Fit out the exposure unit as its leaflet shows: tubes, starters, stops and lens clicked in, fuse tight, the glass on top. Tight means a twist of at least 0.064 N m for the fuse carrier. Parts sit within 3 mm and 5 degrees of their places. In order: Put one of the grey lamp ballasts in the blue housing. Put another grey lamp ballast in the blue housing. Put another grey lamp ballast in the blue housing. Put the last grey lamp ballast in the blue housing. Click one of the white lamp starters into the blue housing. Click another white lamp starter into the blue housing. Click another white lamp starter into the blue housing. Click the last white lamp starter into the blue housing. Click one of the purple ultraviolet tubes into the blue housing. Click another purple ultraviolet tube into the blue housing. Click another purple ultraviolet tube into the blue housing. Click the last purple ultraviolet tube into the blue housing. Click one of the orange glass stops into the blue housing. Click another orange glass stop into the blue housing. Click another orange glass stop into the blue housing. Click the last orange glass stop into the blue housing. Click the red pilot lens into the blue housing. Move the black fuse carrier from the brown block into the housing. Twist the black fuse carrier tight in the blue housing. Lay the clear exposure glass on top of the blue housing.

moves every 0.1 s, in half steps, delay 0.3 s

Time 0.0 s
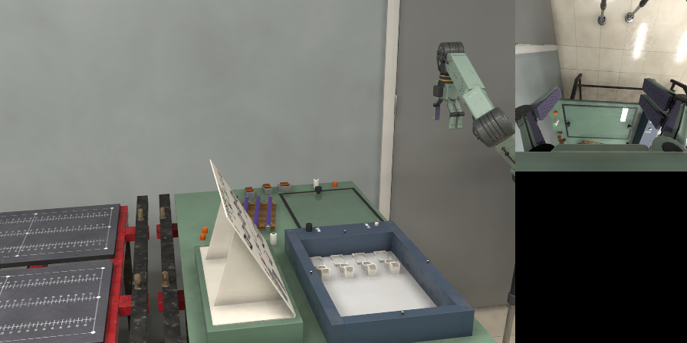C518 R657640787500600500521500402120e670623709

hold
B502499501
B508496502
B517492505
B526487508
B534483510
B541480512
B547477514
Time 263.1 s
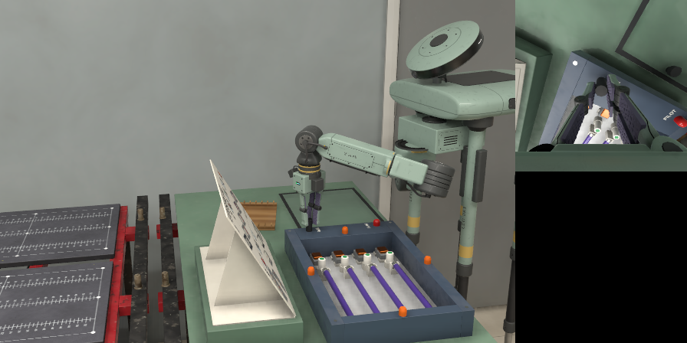C518 R533686694500600500587500550019e617647670

R498500500500620500500e498500500
R498500500500618500500e502492502
R498500498500606500500e500498500
R498500498500590500500
R498500498500556500500
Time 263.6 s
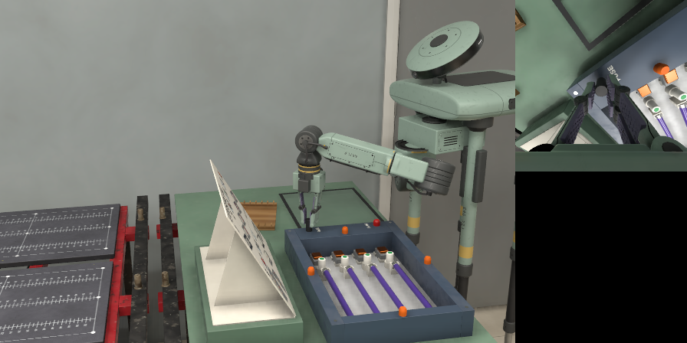C518 R533686694500600500578500437020e617646670

R498500498500522502500
hold
hold
R498500498500516500500
R498500498500532500500
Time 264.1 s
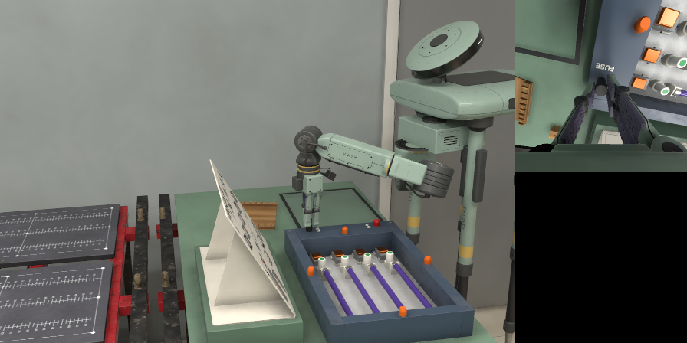C518 R533686694500600500535500407019e616648669

R498500498500538502500
R498500498500536502500e504496502
R498500498500524502500
hold
hold
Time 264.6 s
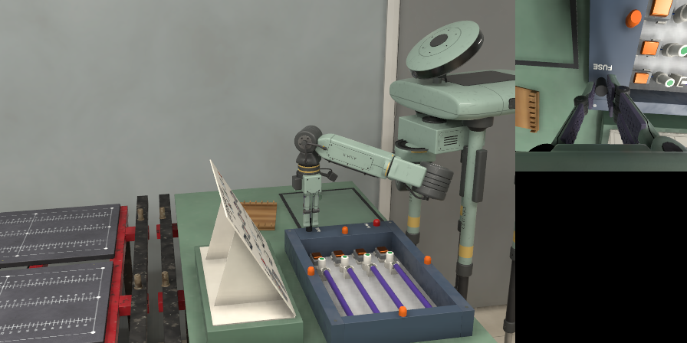C518 R533686694501600500519500402019e616650669

R498500498498502500515
R498500498498502500514
hold
hold
hold
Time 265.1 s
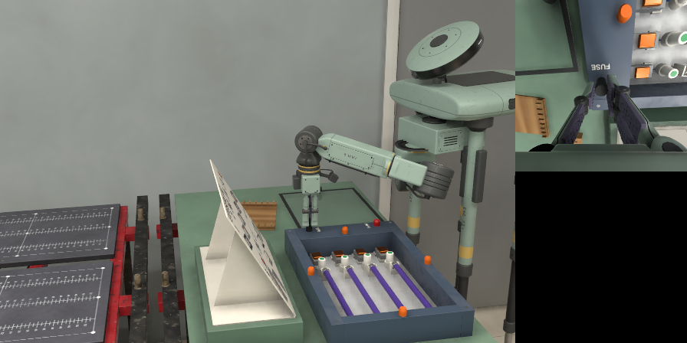C518 R533686694500600500508500400019e616649669

hold
R500496502500498500500
R501480506500494500500
R504462518500488500500
R507458548500476500500
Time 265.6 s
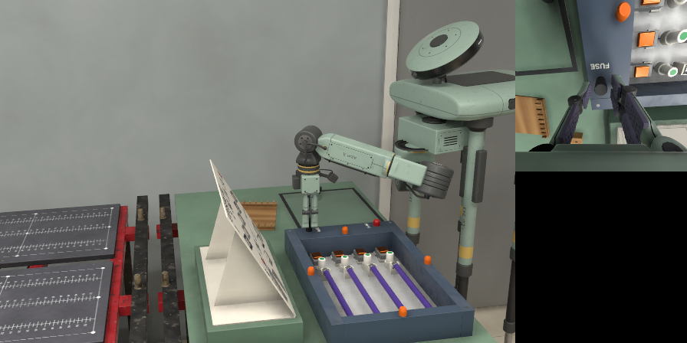C518 R533686694500600500508500400033e616648669

R510466577500460500500
R514476601500444500500e494442525
R518482615500430500500e493438529
R520490621502420500500e476458523
R518494621502414500500e455488513
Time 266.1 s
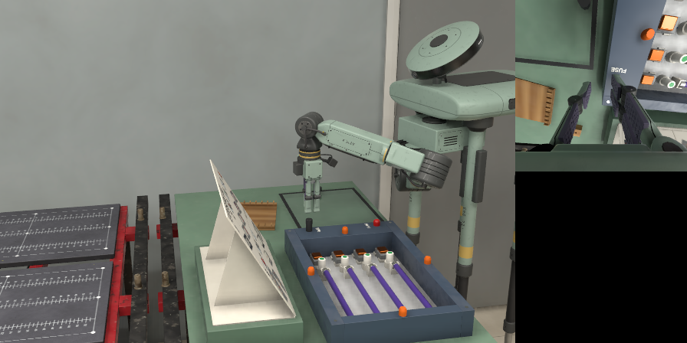C518 R534677706500600499531499405033e615642672

R516496615502410500500e443498512
R516498615502408500511e435502515
R515500611502408500500e427506518
R517500607502410500500e418514521
R515502605502410500500e422504528
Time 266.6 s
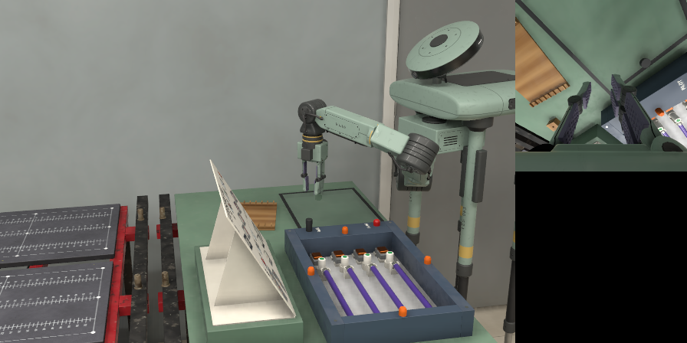C518 R539675737500600499588500453033e607632678

R515504603502410500500e421500538
R515506605502408500500e412506547
R515506605502410500500e407512554
R515508607500410500500e404514564
R516510613500408500500e409504578
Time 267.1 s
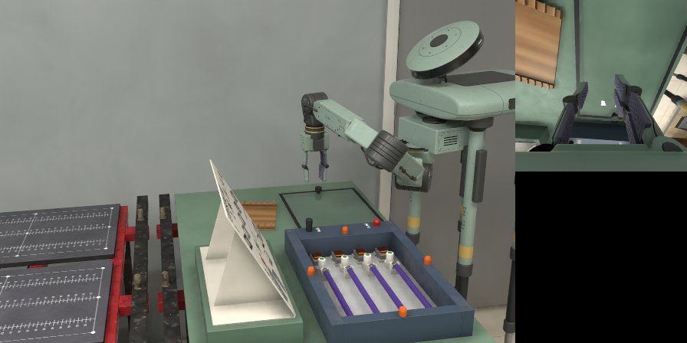C518 R544675768500600500591500541044e582632688

R516518617502408502500e414504587
R516524619502410502500e413516595
R516532615502420500500e420524599
R515544609502428500500e434520599
R513552583502444502500e455520575
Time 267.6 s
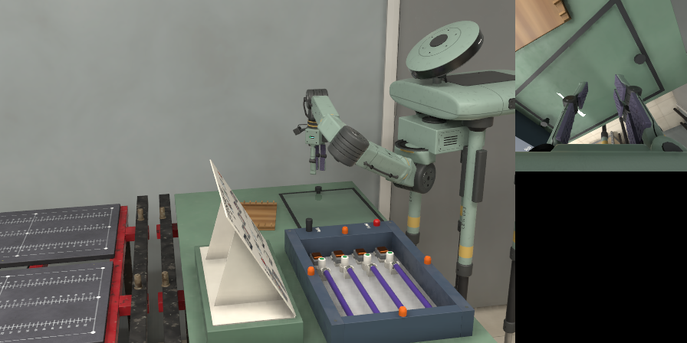C518 R548679798500600499533501594044e558634710

R508556557502458502500e463534552
R505552532502474500500e474534525
R503544512502488500500e487524507
R502530500
R500518498
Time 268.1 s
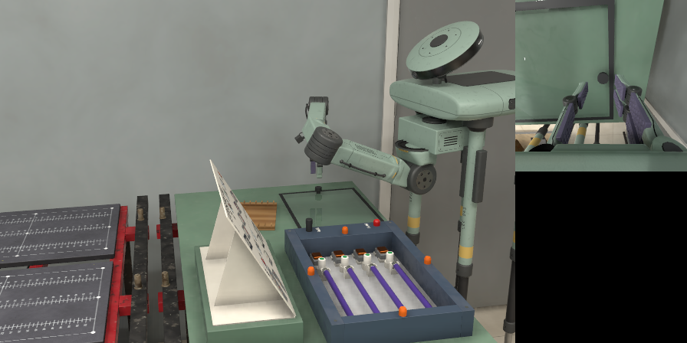C518 R551691817500600499488501599044e546639727

R498508498500500500500
R498502500
R500500500
hold
R500500500
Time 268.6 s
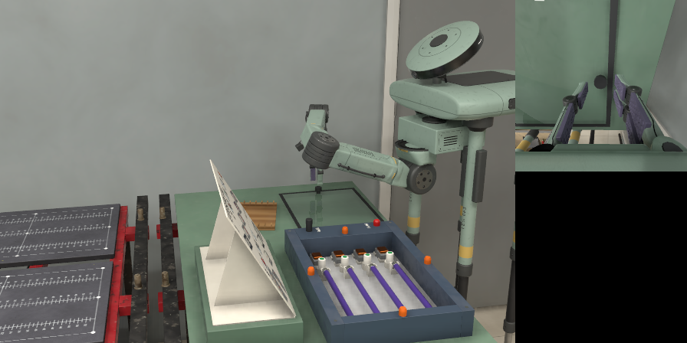C518 R552697818500600500484500599044e544643728

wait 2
R500508500
R502516498
R502524498
R502530498
R502532498
R500528500
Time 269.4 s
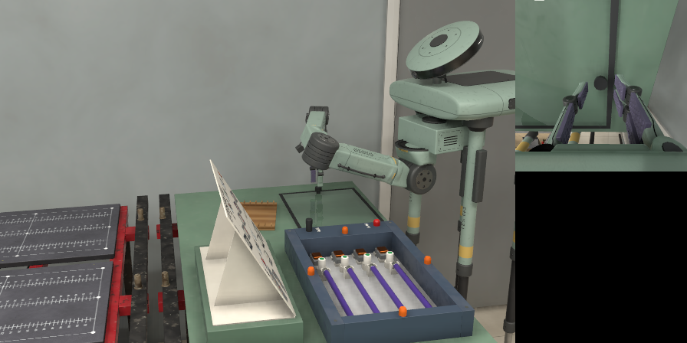C518 R552699817500600500485500599044e544644728

R500522500
R500514500500500500460
R500506498500500500460
R500502500500500500460
R500502500500500500463
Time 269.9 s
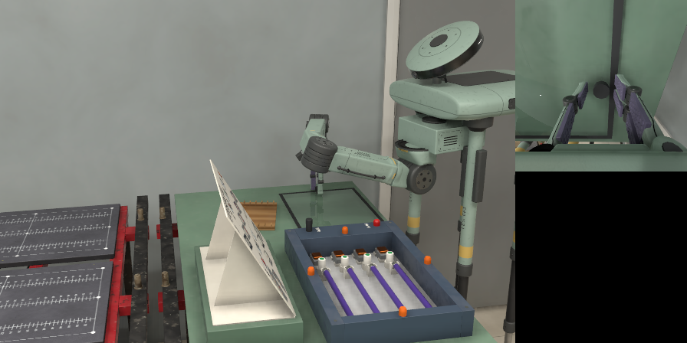C518 R552706817500600500485500599044e543646727

hold
hold
R500500498
R500494498502500500500
R500484498504500500500
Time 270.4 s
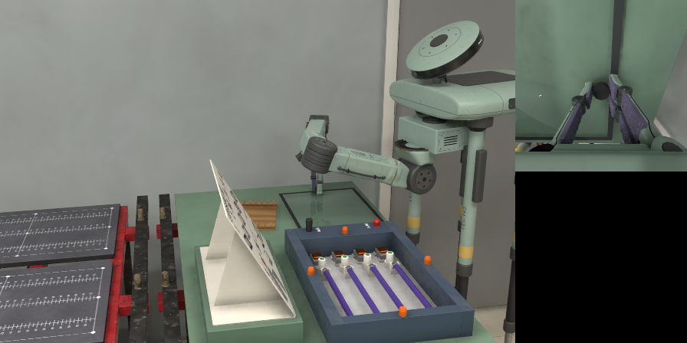C518 R552707817500600500484500599025e543647727

R502466496510500501500
R502450496514500503500
R501444494514500503500e513502467
R501446494514500503500e513502469
R499454494510500501500
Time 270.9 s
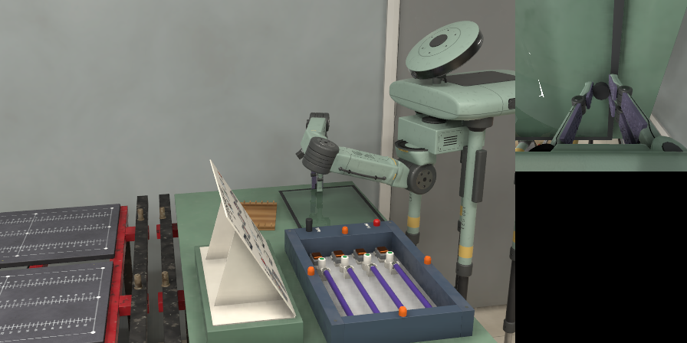C518 R552703817499600504484496599025e544646725

R500468496506500501500
hold
R500494500500500500500
hold
hold
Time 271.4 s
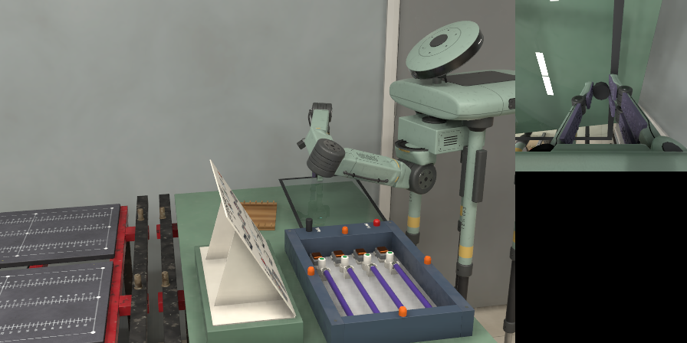C518 R552693815498599514484486598025e547646718

hold
R502482498504500502500
R503466494508500501500
R503448488512500503500
R504436483516500502500
R504420476521500504500
R505410469524500504500e527516451
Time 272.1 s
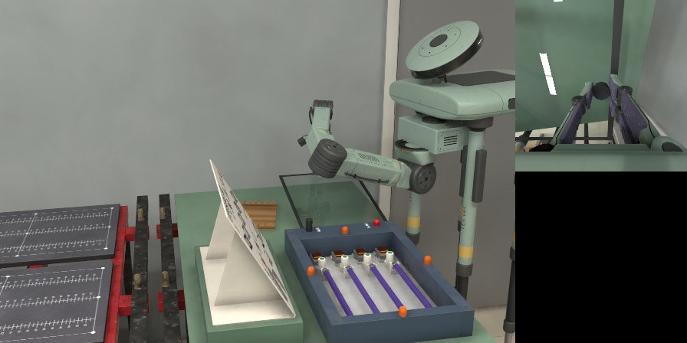C518 R552688814497598518485482597025e549646716

R504408465526500503500
R506410461526500503500
R508408457527500505500
R507412453527500505500
R507416449526500503500e528532459
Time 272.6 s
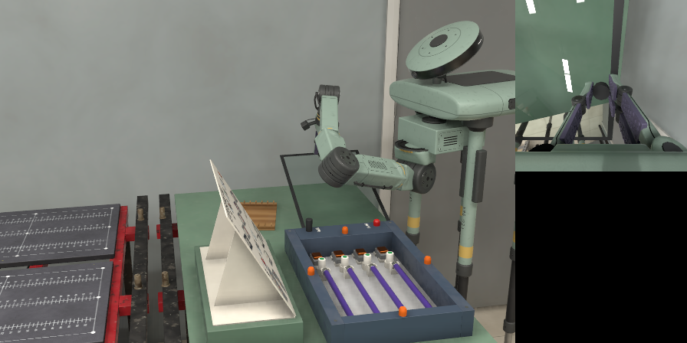C518 R554665806494591541486459590025e557650700

R508418445526500503500e524538463
R510420441526500503500
R510422437526500503500
R507426433528500503500
R508436437524500504500
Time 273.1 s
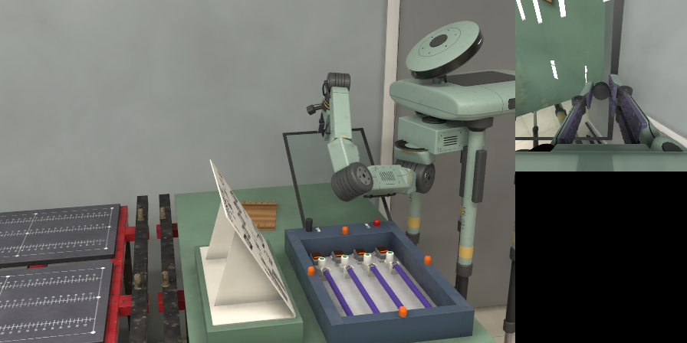C518 R556645793491580560488440579025e564656691

R506458459516500502500
R503484488506500501500
hold
hold
hold
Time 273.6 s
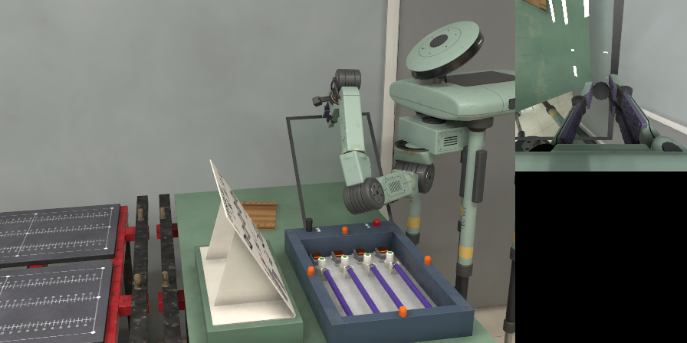C518 R558631779488566574490425566025e571665683

Re524488483
Re557470466
Re576458460
Re581452466
Re584448471
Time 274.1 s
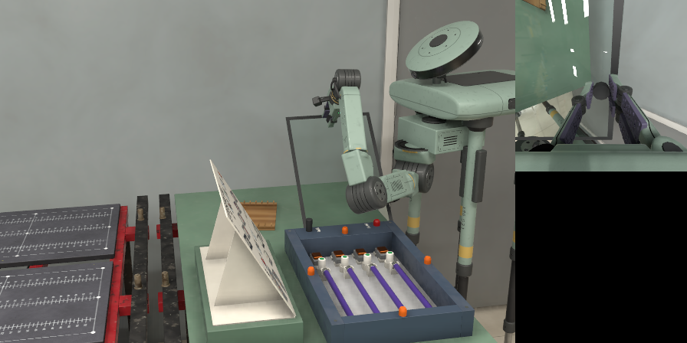C518 R558631780488567574490425566025e573664682

Re584448477
Re583444485
Re578446492
Re554462496
hold
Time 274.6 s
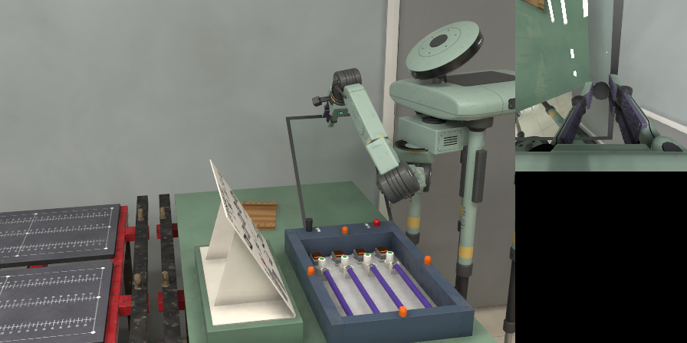C518 R558631780489566574490425565025e597649673

R500496498
hold
hold
R505472467510500501500
R511448434522500502500
R514438416528500503500
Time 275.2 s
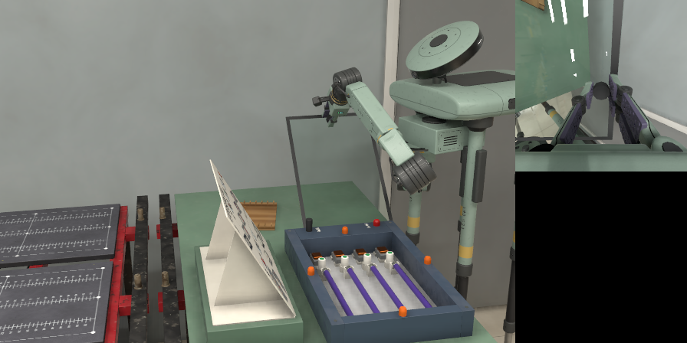C518 R558631780488566574490425565025e604644673

R516444418526500503500
R516452418526500503500
R516456420524500504500
R511472451516500502500
R504488483
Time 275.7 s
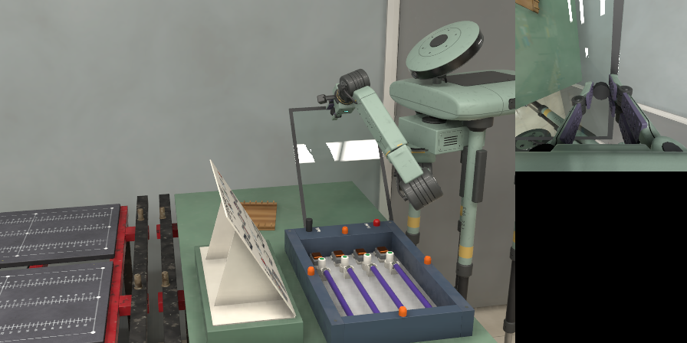C518 R560621765487552585492414551025e609656668

hold
hold
R502494500
Re530480499
Re558460500
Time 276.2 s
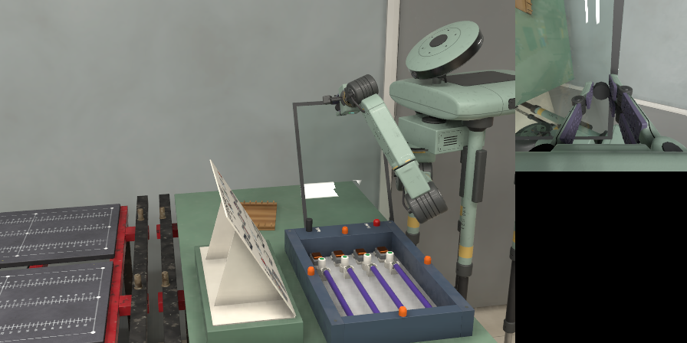C518 R562615754486541590494409540025e612664667

Re571452503
Re571450507
Re566450511
hold
hold
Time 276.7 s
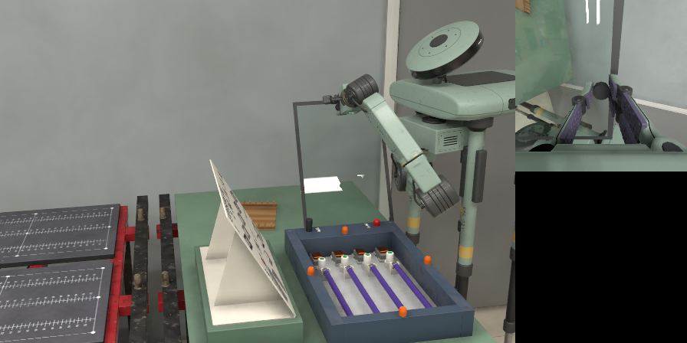C518 R562615754487540591494408540025e625656667

R500496498498498498500
hold
hold
R506486463508498501500
R511476427520498502500
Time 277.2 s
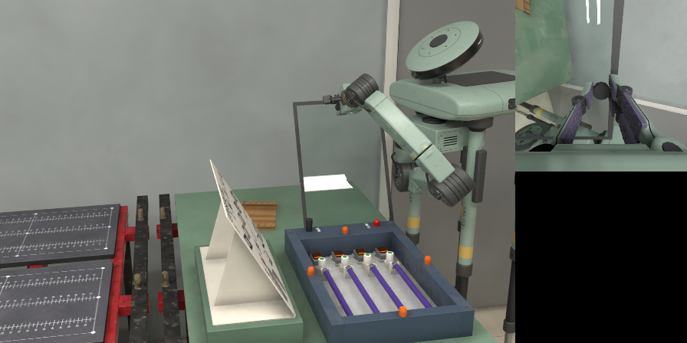C518 R562615754486540590494409540025e629652668

R513474412524498504500
R510482423520500502500
R508488439516500502500
R505492451514500501500
R505494467510500501500
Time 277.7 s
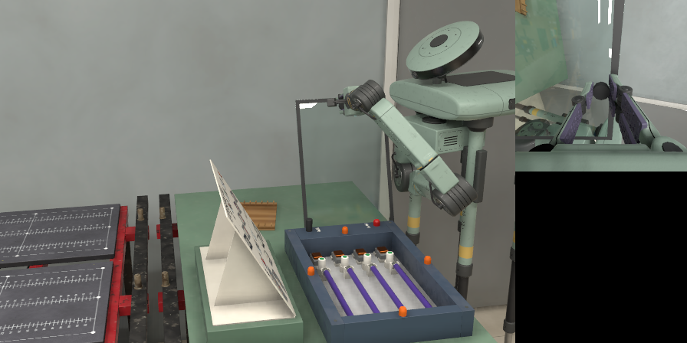C518 R564611742485529594495404529025e631660667

R502496480e508514499
R499498490502500500500e504506500
Re504502500
hold
hold
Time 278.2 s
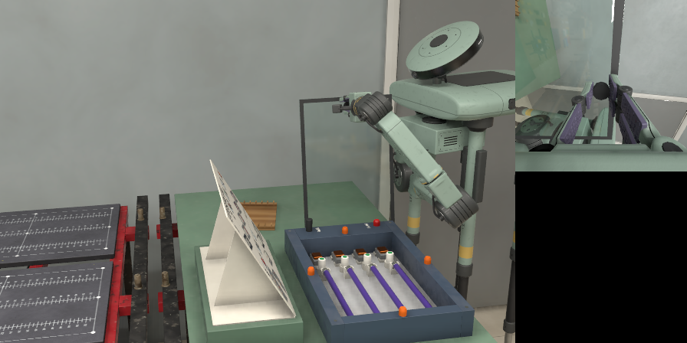C518 R566609731485518597497402518025e632668666

R498486500
R498470500
R502448500
R502432500
R497414492e483440510
R492404485e475430515
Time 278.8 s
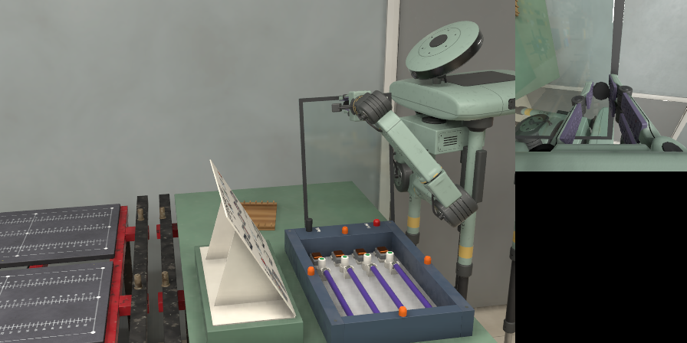C518 R565607730485519597496402518025e631666666

R485408473e468436517
R478420462e460444518
R473436451504500502500e462458518
R471454449e461468516
R473470453e467480513
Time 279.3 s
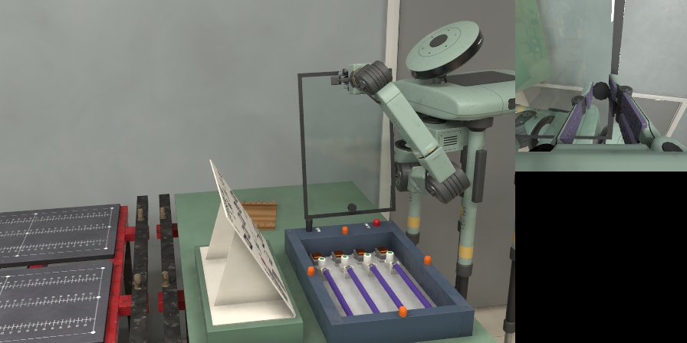C518 R563587727485520597496402519025e625648669

R476484460e475486511
R485492473e484496506
R490494483e492500503
Re500500502
hold
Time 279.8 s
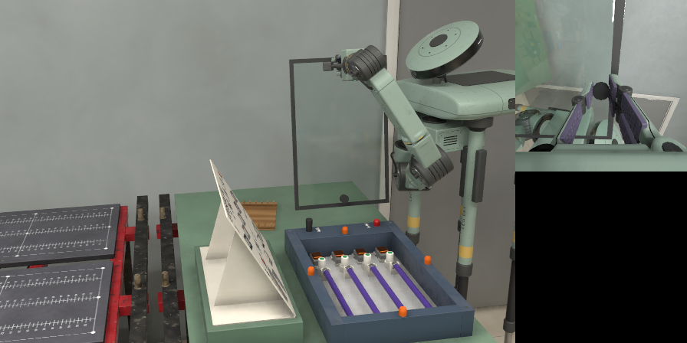C518 R556576713485519597497402518025e614638673

hold
hold
hold
R500496500500500502500 B501501500
B501504500
B502507500
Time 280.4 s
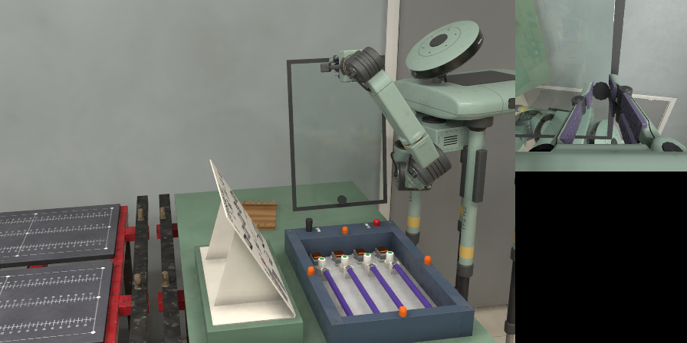C518 R555576712485518597497402517025e614638673

B503511500
B504515500
B505518500
B506521500
B506525500
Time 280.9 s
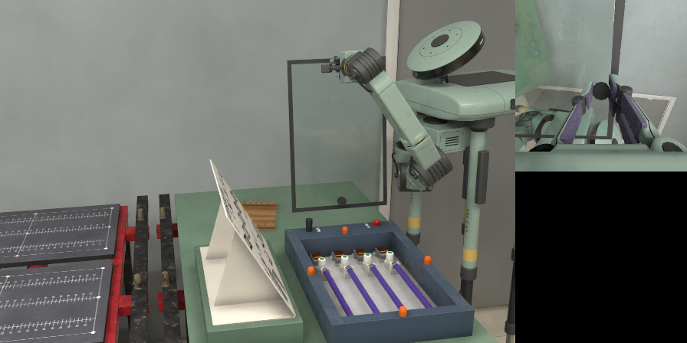C518 R555576709485518597497402517025e614638670

B507528500
B508531500
B509533500
B510536500
B510539500
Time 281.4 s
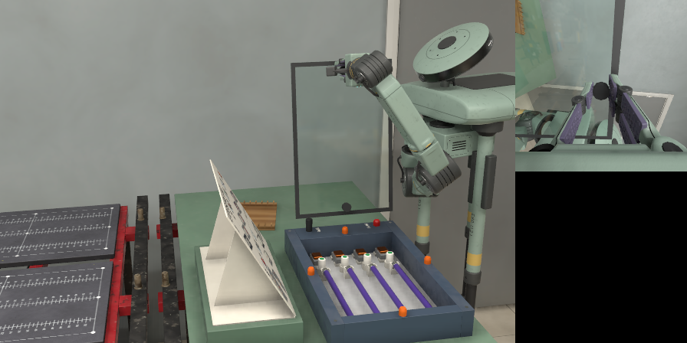C518 R558576693485517597497402517025e616638655

B511540500
B511541500
B512543500
B512545500
B512545500
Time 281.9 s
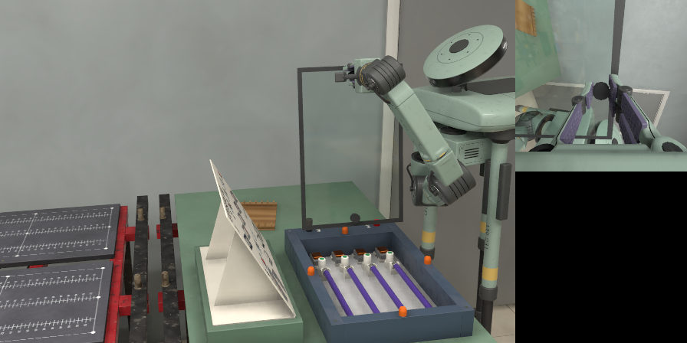C518 R561576675485518597497402517025e619638638

B512546500
B512546500
B512546500
B512545500
B512544500
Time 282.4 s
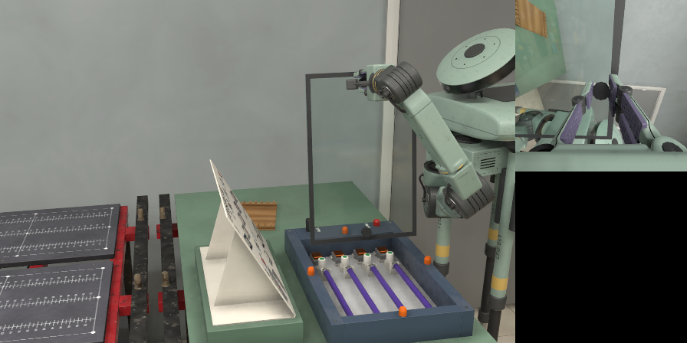C518 R565576648485518597497402517025e623638609

B512544500
B511542500
B510540500
B510538500
R502494502502500500500 B510536500
